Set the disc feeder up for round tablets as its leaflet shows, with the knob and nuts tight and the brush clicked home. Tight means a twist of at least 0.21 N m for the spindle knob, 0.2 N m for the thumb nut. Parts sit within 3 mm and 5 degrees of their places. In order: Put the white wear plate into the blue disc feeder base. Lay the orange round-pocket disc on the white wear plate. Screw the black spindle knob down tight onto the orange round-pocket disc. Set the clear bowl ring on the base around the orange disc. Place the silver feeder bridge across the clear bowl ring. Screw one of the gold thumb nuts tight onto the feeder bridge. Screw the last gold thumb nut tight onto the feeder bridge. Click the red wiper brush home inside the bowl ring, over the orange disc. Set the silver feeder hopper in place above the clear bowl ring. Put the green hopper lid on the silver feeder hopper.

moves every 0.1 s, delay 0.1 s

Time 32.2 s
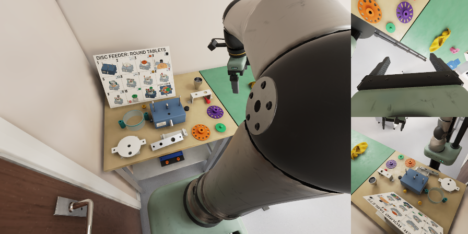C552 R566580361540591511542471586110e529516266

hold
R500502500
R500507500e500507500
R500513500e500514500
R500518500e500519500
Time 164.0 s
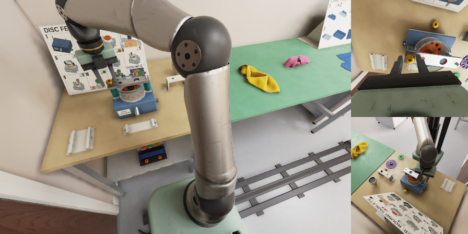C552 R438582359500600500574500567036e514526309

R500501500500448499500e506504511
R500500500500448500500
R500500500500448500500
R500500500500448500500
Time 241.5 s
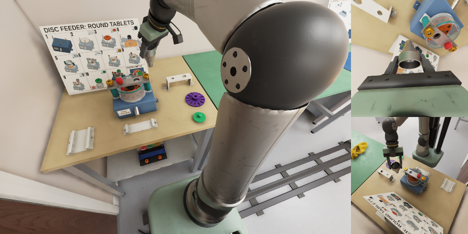C552 R471564382458586528446501416057e527517281

R475493463499493500500
R478501468500496500500
R485508479
R492511488
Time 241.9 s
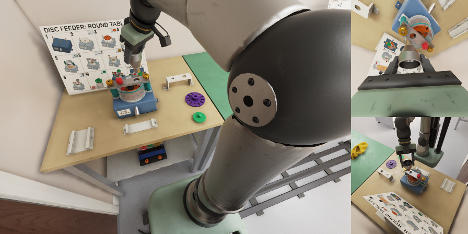C552 R462563369456587525452501412057e527516273

R497510495
R499507499
R500505501
hold
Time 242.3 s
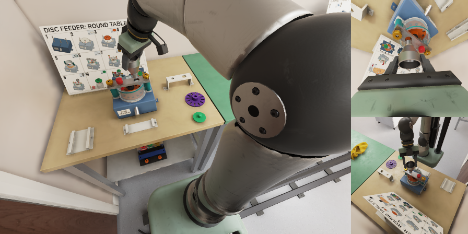C552 R461567367456587524452500412057e527516272

R501501500
hold
R500500500
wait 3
R500502500
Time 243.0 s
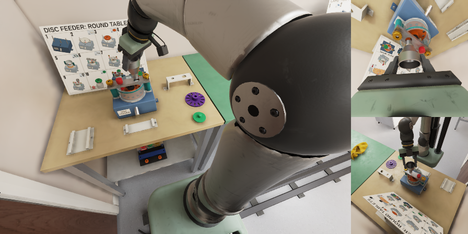C552 R461567367456587524452500412057e527516272

R500505500
R500507500
R500507500
R500506500
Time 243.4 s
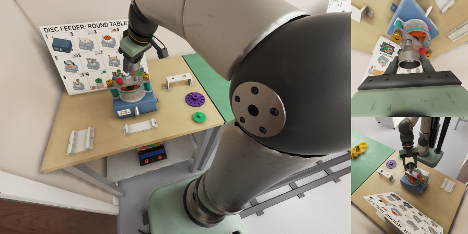C552 R461570367456587524452500412057e527516272

R500505500
hold
hold
hold
R500503500
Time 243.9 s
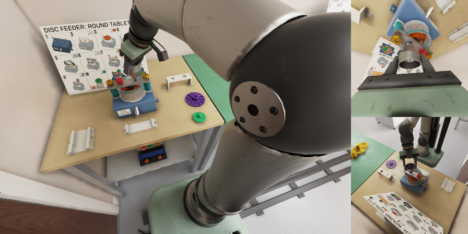C552 R461571367456587524452500412057e527516272

R500506500
R500507500
R500506500
R500505500
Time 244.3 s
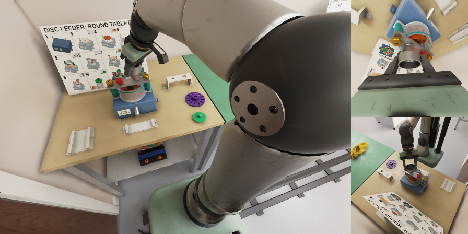C552 R461574367456587524452500412057e527516272

R500503500
hold
R500501500500500500516
hold
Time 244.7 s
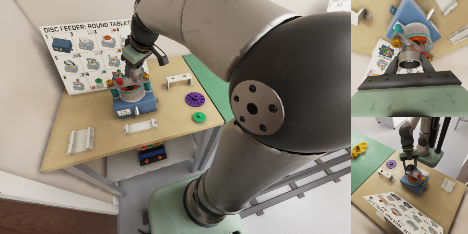C552 R461575367456587524452500412062e527516272

R500500500
hold
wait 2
R504493498
R508486496
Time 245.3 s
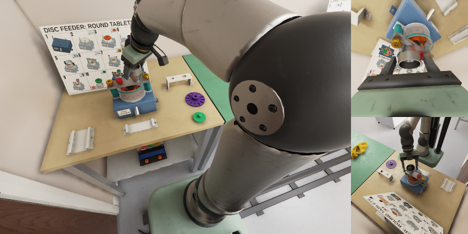C552 R462574367456587524452500412073e527516272

R513480493
R515478492
R511486494e496500489
Re492500494
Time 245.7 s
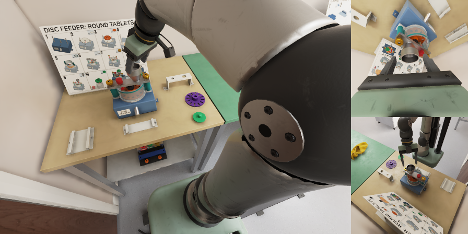C552 R467566364456586524452501412073e527516266

R500500501
Re493501498
hold
Re491501497
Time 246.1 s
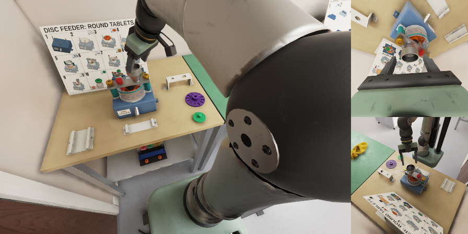C552 R467566364456587524452500412073e524516265

hold
Re489501497
Re487501496
Re487502496
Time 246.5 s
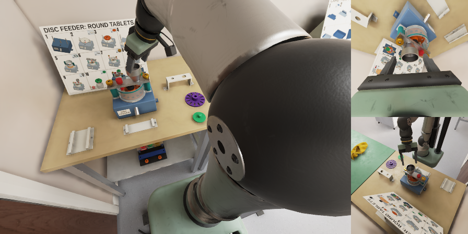C552 R467566364456587524452500412073e519516264

Re486502496
Re484503496
Re482503496
Re480504496
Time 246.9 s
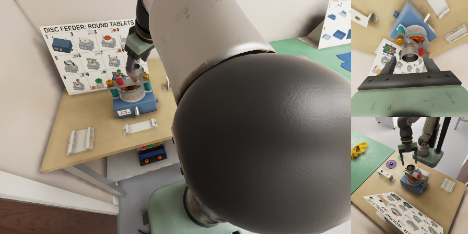C552 R467566364456587524452500412073e512518262

Re478506496
Re475507496
R500500500e473508497
Re472509498
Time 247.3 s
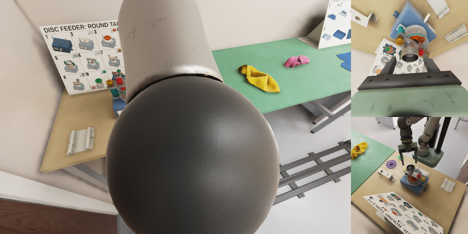C552 R467566364456586524452500412073e502521260

R500501500500500500460e471511499
R511501496499501500500e478509496
R528501489499502499500e491505491
R541506484499503498500e497503487
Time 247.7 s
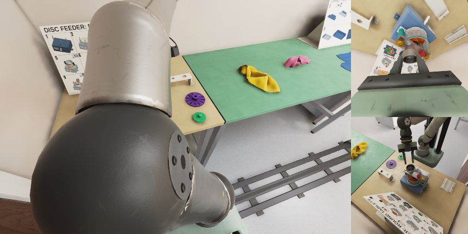C552 R473566362457587525451500413033e493524258

R546514483498505498500e496504487
R547521483497506497500e489506491
R547525483497506497500e488507494
R546528483497507496500e491505496
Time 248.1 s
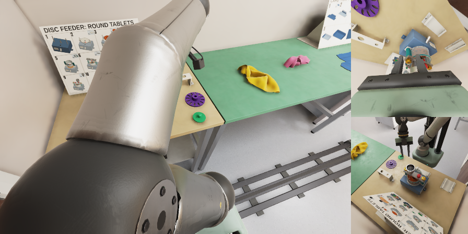C552 R493574355462589525444499417033e489527253

R546528483497507496500e495503498
R545529484497507496500e500500499
R546529485498506497500e506497500
R544528485498505497500
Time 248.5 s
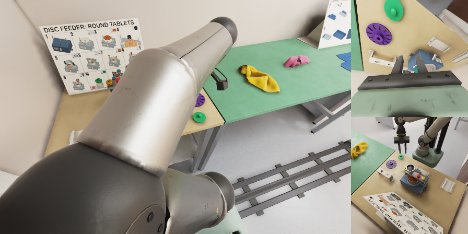C552 R513587348468591526436499423033e489527253

R542527485498505497500
R536524487
R528518490499502499500
R518513494
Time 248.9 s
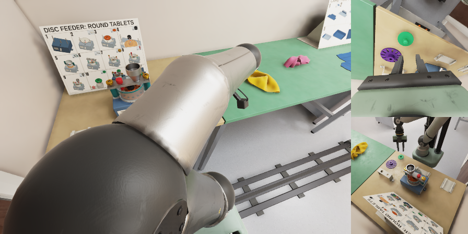C552 R529597342472592526432499427033e493524256

R511510498
R505507500500500499500
R501504501
hold
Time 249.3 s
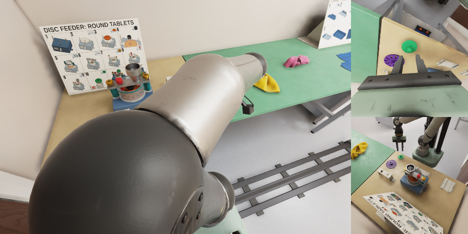C552 R532601342473593526432500427033e495523257

hold
R500500500
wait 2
R499506501
R497513503
R495518504
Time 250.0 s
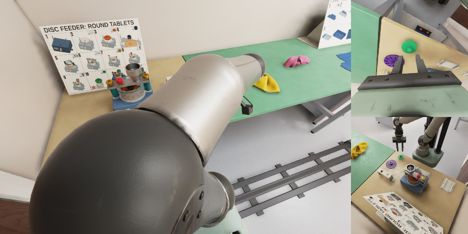C552 R532603342473593525432500427033e496523257

R494520505e504497506
R494520505
R495518505
R497513503
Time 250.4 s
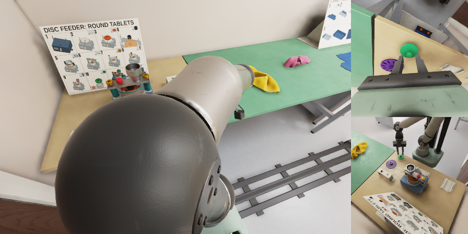C552 R529611344473593525432500427033e499521260

R498508502
R498504501
R499502501
hold
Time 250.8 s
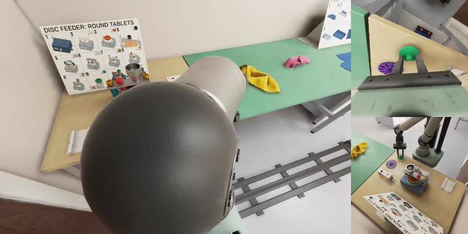C552 R528615345473593525432500427033e501521261

hold
R500500500500500500467
hold
hold
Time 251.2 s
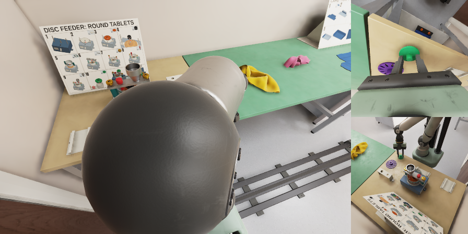C552 R528615345473593525432500427016e501521261

hold
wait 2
R500493500
R499485500
R492475503
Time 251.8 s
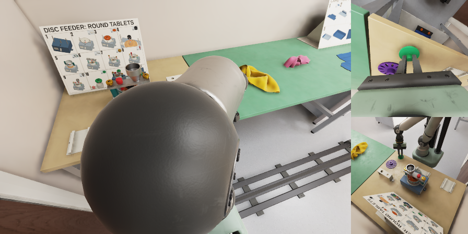C552 R528613345473593526432500427015e499521260

R484467506500499500500
R475463508500497500500e484508490
R469463510500495500500e486507492
R465464512500495500500
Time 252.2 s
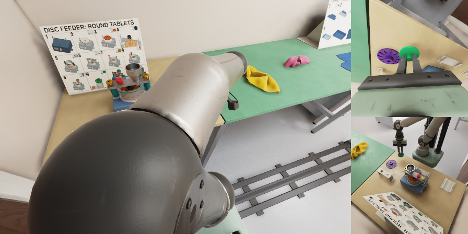C552 R520598348472593525434500425015e492525255

R464464512500495501500
R464465512500494501500
R463466513500494501500
R462467513500494501500e502498505
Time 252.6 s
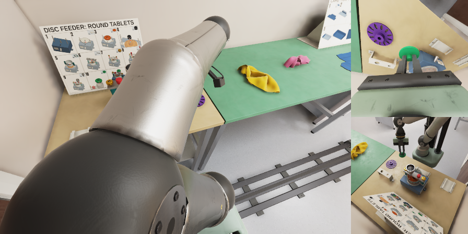C552 R504582353470593522440500420015e493525255

R461468513500494500500
R461470514500495500500
R460471514501495501500
R458473514501495501500e505496515
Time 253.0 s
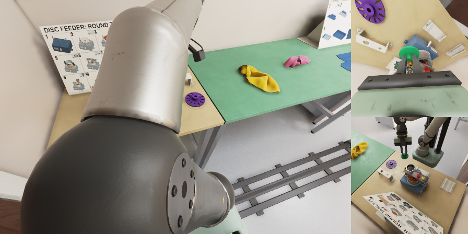C552 R486568359469593519447500415015e495523259

R457476514500496501500e503497519
R458483515500497501500e501499520
R462491513500498501500e496501518
R472501510
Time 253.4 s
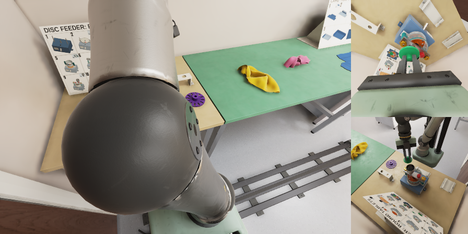C552 R468559365467593517452499412015e495523268

R484508506
R493509503
R498507501
R500505500
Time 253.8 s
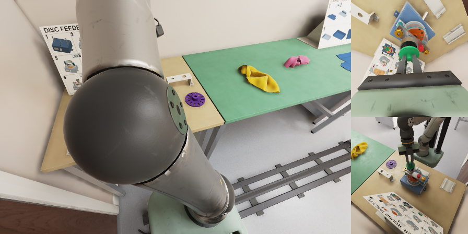C552 R461562367467593517452499412015e492524269

R500503500
hold
hold
hold
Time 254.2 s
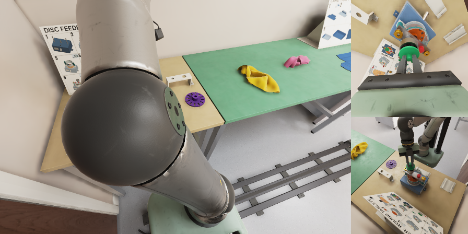C552 R461563367467593517452499412015e492524269

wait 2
R501503500
R501505500
R500506500
R500507500
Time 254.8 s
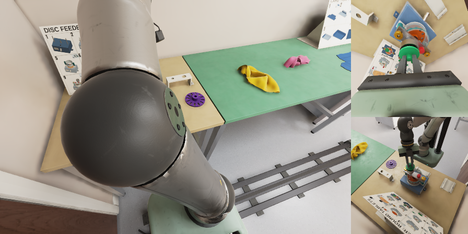C552 R461565367467593517452499412015e492524268

R500507500
R500505499
hold
hold
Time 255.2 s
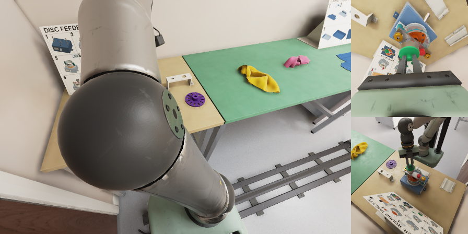C552 R462567367467593518452500412015e492524268

hold
R500501500500500500515
hold
hold
hold
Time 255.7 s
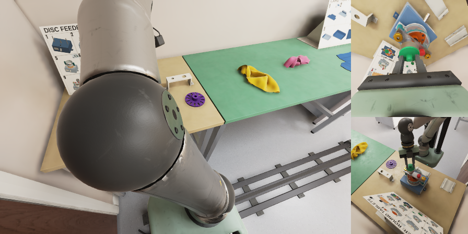C552 R462567367467593518452500412030e492524268

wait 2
R502493499
R504487498
R507482496
R509479495500500500530
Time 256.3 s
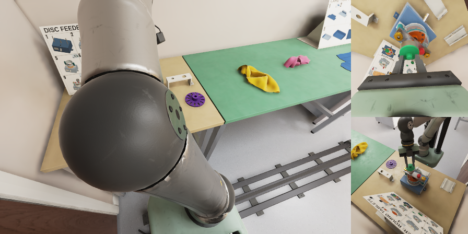C552 R463563366467593518452500412030e494523267

R510473490
R511469487
R510470487
R508475490
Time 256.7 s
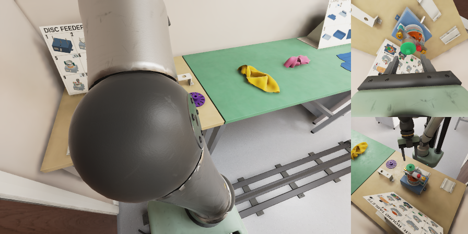C552 R467551362467593518452500412060e497522265

R506482493
R504488495
R502493497
R501496499
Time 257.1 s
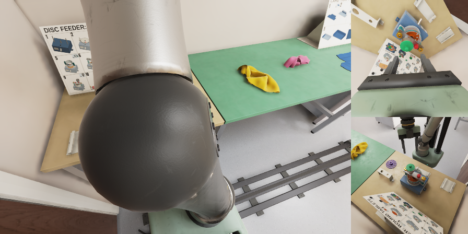C552 R470543359467593518452500412060e499521265

hold
hold
hold
hold
